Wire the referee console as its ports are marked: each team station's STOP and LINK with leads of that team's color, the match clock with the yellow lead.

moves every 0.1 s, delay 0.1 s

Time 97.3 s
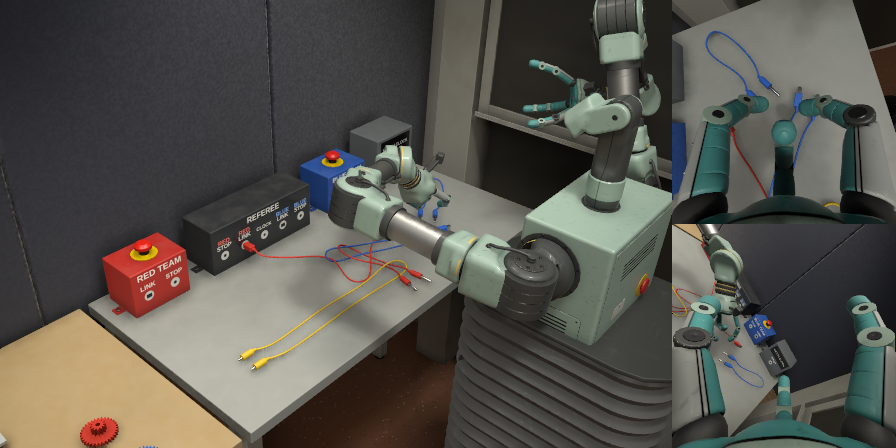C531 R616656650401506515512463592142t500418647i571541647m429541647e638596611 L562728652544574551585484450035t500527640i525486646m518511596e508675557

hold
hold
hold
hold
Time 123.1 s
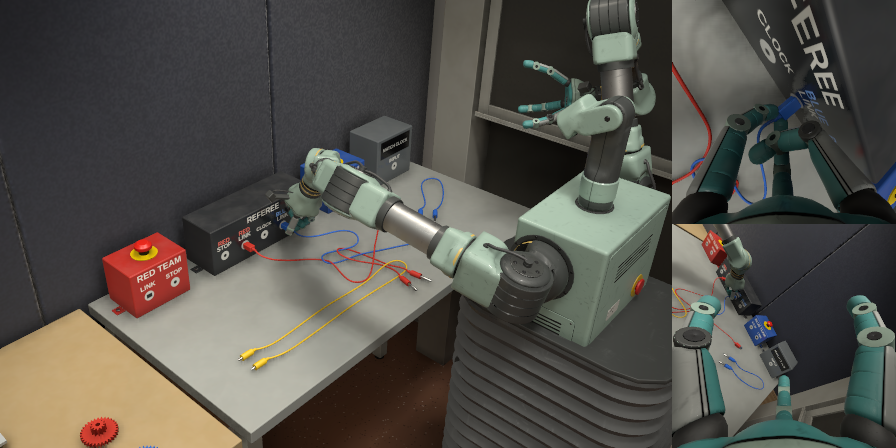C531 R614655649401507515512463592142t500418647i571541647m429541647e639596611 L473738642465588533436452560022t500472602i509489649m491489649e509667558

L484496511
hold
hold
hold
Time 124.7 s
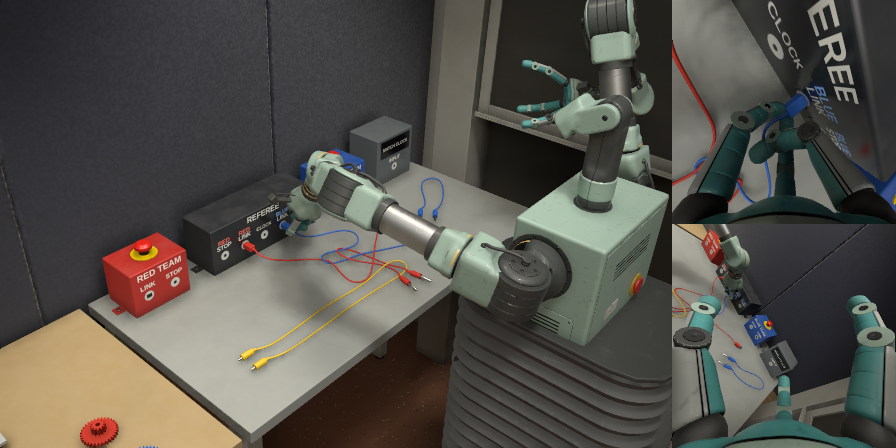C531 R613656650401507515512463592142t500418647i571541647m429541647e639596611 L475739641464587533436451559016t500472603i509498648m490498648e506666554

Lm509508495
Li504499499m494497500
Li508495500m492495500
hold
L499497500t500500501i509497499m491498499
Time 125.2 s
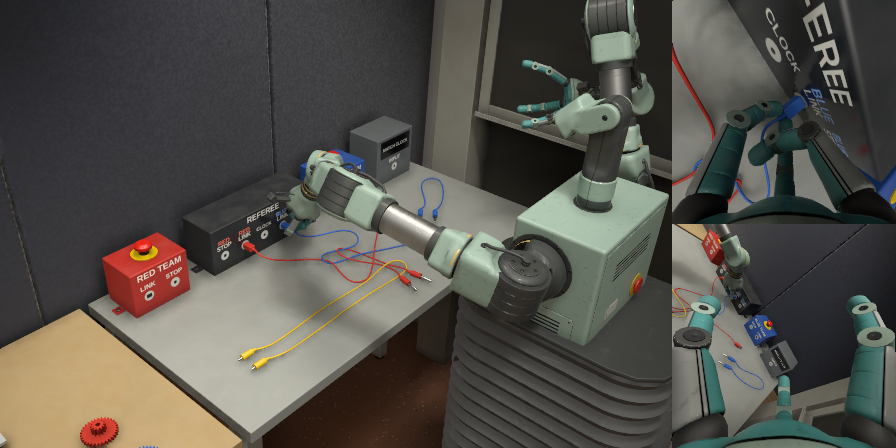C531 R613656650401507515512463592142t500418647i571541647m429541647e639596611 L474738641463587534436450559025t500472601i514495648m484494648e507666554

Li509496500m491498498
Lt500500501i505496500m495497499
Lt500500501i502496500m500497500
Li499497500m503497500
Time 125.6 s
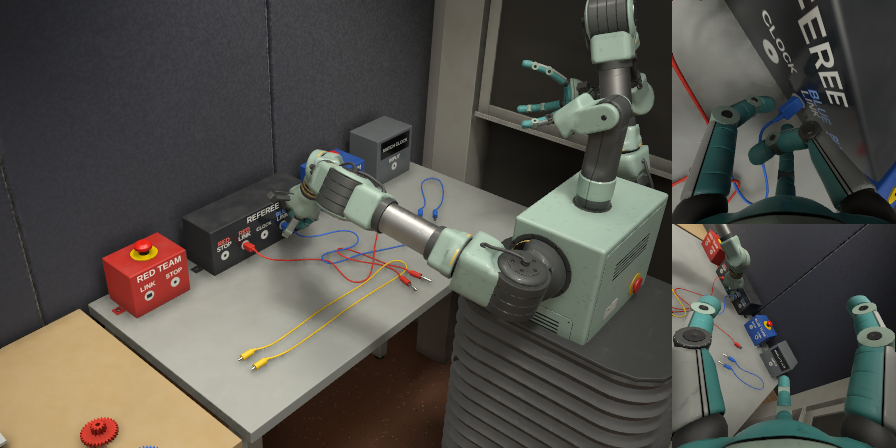C531 R613656650401507515512463592142t500418647i571541647m429541647e640596611 L474738641463587534437450559034t500472602i521490647m478491647e507666554

hold
hold
L503490497
L505481495i500500499
L507473493
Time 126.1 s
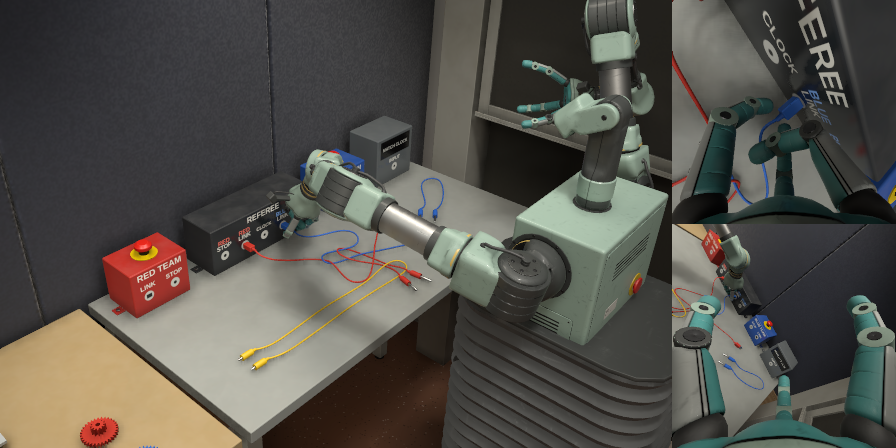C531 R613656650401507515512463592142t500418647i571541647m429541647e640596611 L474737641463587534436450559034t500472602i520489647m480489647e506665554

L508470492
L508469492
L508470492
L505478494
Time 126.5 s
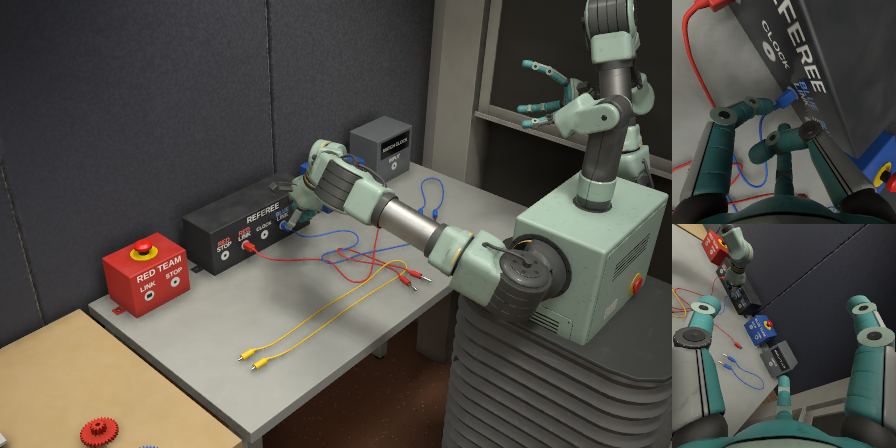C531 R613656650401507515512463592142t500418647i571541647m429541647e640596611 L476729639463586534437450559033t500472602i520489646m480489647e506658551

L504487496
hold
L501497498
hold
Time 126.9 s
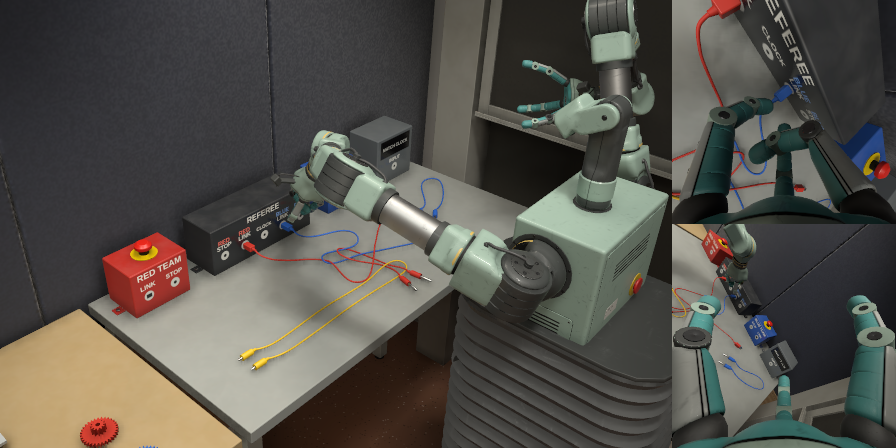C531 R613656650401507515512463592142t500418647i571541647m429541647e640596611 L477725638463587534436450559033t500472602i520489646m480489647e506656550

hold
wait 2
L500499498
hold
hold
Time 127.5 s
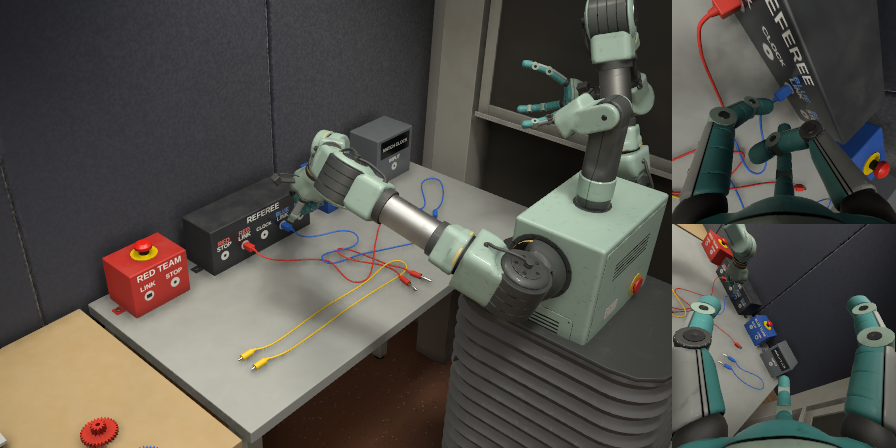C531 R613656650401507515512463592142t500418647i571541647m429541647e640596611 L477725638463587534436450559033t500472602i520489646m480489647e506656550

hold
Lt500503510i509494500m491494500
Lt500516527
Lt500518528
Lt500518519
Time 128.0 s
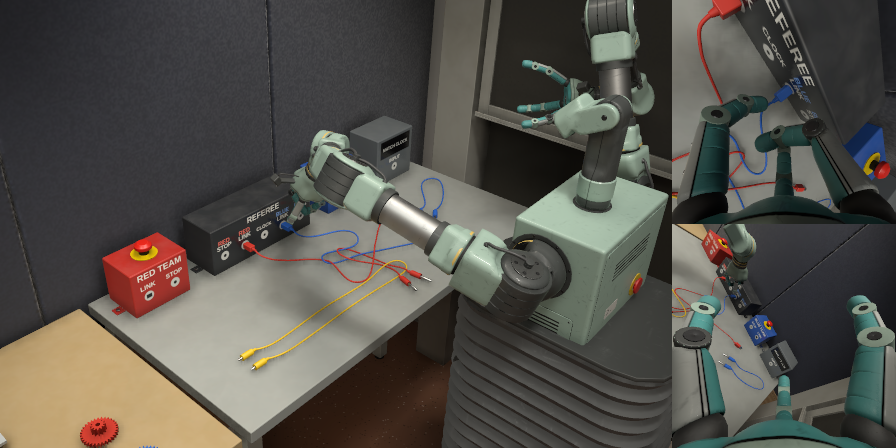C531 R613656650401507515512463592142t500418647i571541647m429541647e640596611 L477725638463587534436450559038t500484625i528484646m472484647e506656549

Lt500518513m498499500
Lt500517509
Lt500514504
Lt500512502
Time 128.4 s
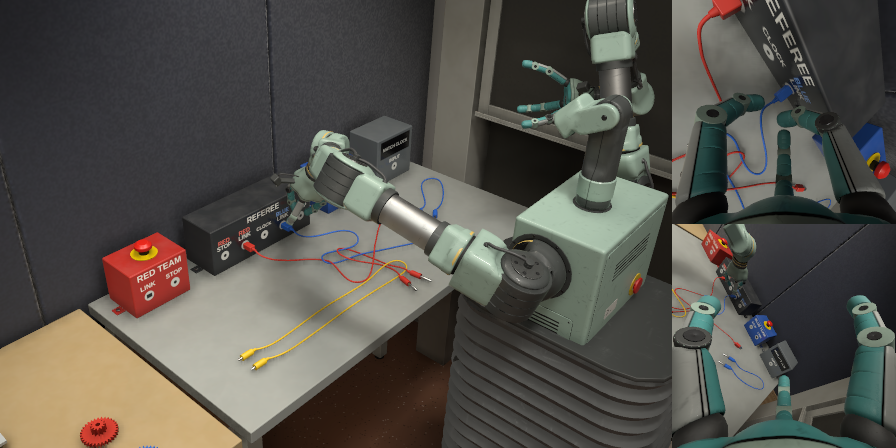C531 R613656650401507515512463592142t500418647i571541647m429541647e640596611 L477725638463587534436450559032t500504638i529483646m471483647e506656549

Lt500512502
Lt500512501
Lt500512500
Lt500524506
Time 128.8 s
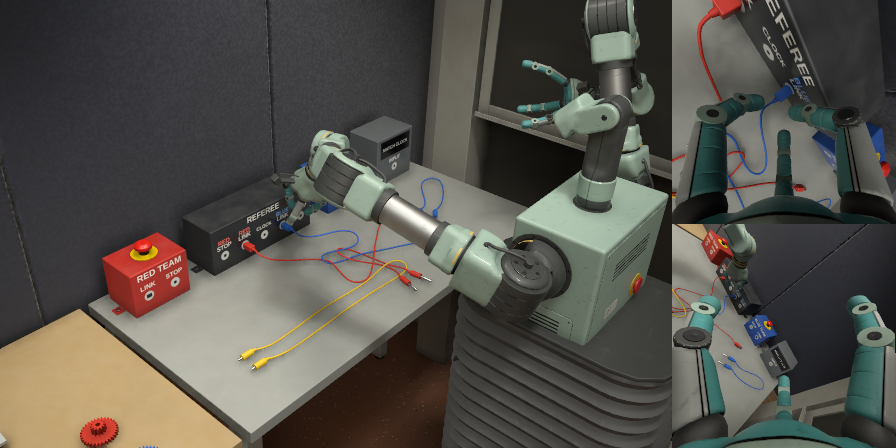C531 R613656650401507515512463592142t500418647i571541647m429541647e640596611 L477725638463587534436450559041t500518639i529483646m471483647e506656549

Lt500521507
hold
Lt500502502i496503501m508505500
Li496503500m509505501
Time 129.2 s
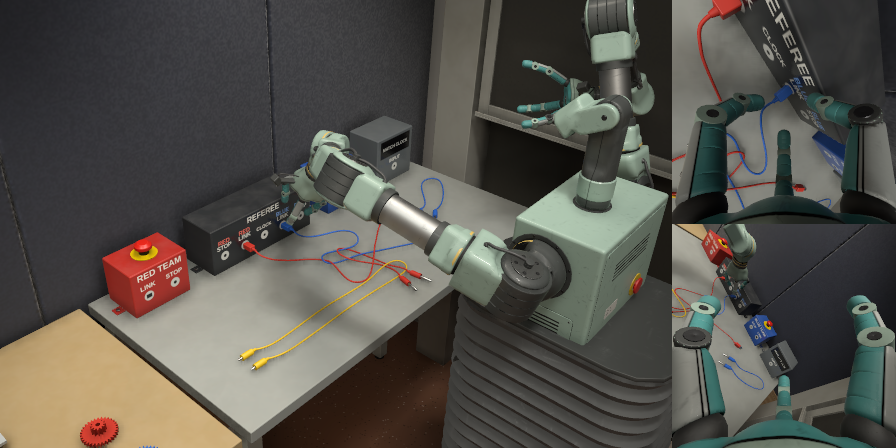C531 R613656650401507515512463592142t500418647i571541647m429541647e640596611 L477725638463587534436450559053t500538646i528483647m472484647e506656549

Lm517510493
Lt500499500m517510493
Lm516509492
Lm515509490
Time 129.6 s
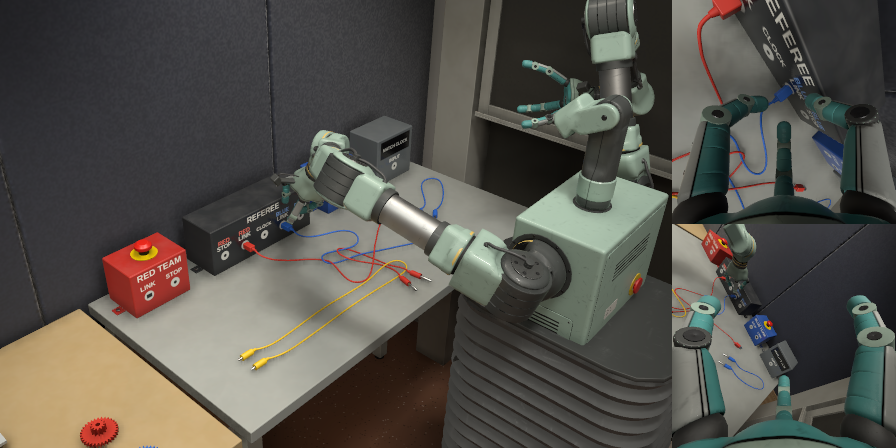C531 R613656650401507515512463592142t500418647i571541647m429541647e640596611 L477725638463587534436450559035t500536647i525486646m490495641e506656549

Lm515508489
Lm514508488
Lm513507487
Lm512507486
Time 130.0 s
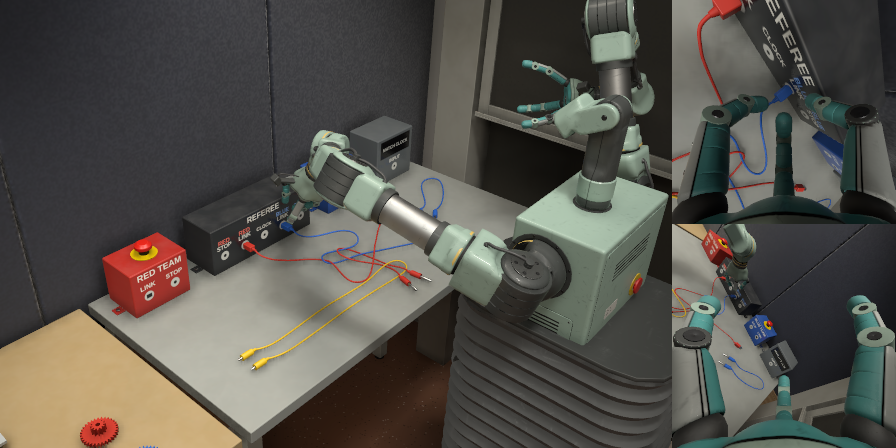C531 R613656650401507515512463592142t500418647i571541647m429541647e640596611 L477725638463587534436450559033t500536647i525486646m507504628e506656549

Lm511506485
Lm508505486
Lm505503489
Lm502502491
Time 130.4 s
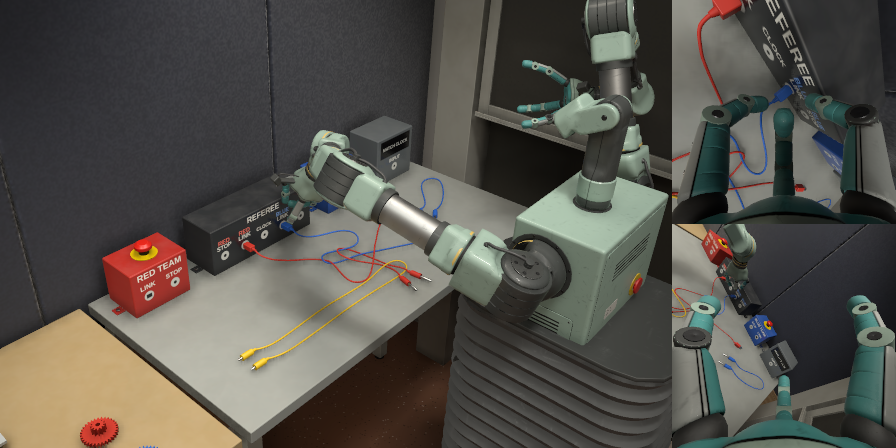C531 R613656650401507515512463592142t500418647i571541647m429541647e640596611 L477725638463587534436450559041t500536647i525486646m518510611e506656549

Lt500497498m501501492
L502498498500501501500t500495497m500500493
L508498499500505503500m500500493
L516497501499511506500t500497497m499499493
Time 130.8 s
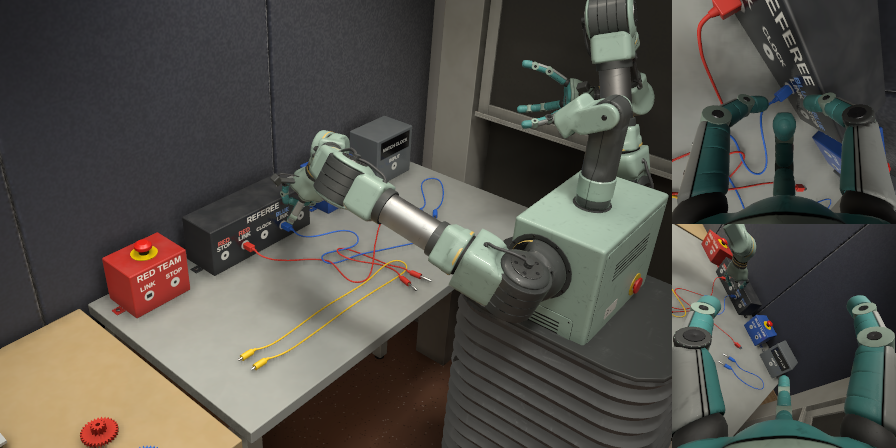C531 R613656650401507515512463592142t500418647i571541647m429541647e640596611 L478725638463586534438450560039t500532644i525486646m519511602e506656549

L528497503498518509500t500497497m499499493e503491500
L538496505497525513500t500497497
L545496507497530515500t500497497
L549496507496532516500
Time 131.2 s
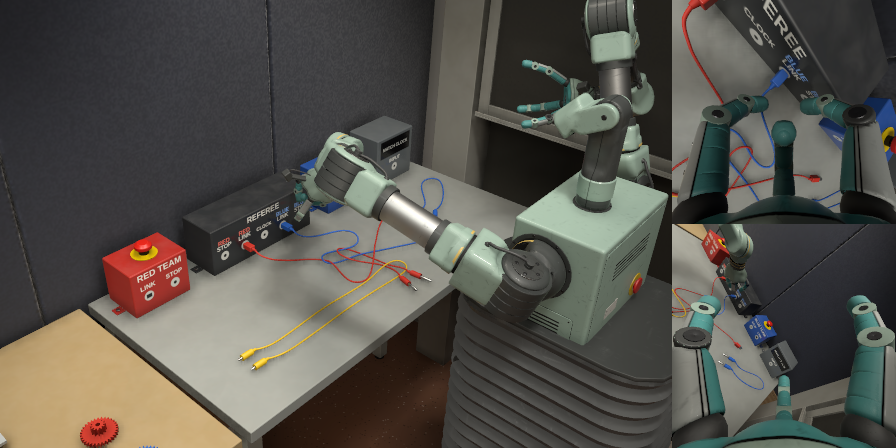C531 R613656650401507515512463592142t500418647i571541647m429541647e640596611 L487724640461583541458445573036t500528641i525486646m518510595e507652549

L549497508496533516500
L549497507496533516500
L549498507497533516500
L549499507497533516500
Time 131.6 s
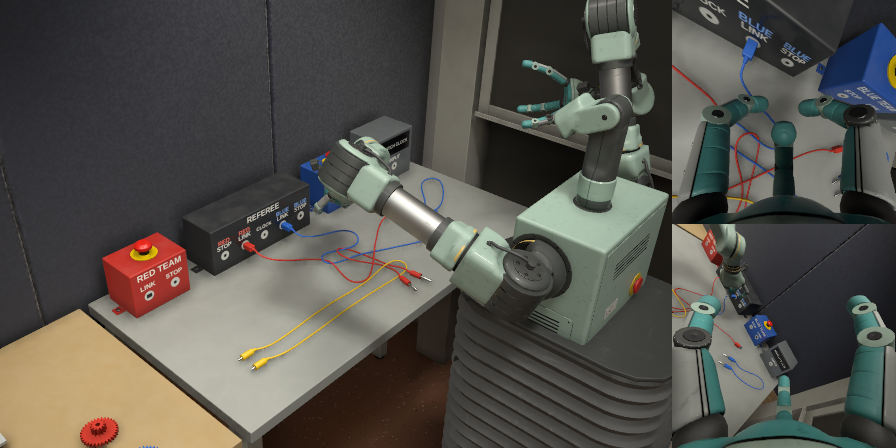C531 R613656650401507515512463592142t500418647i571541647m429541647e640596611 L502723643463578550495445583035t500527639i525486646m518510595e508650549

L548499507497533516500
L548499507496534516500
L548499507496534516500
L548500508496533516500
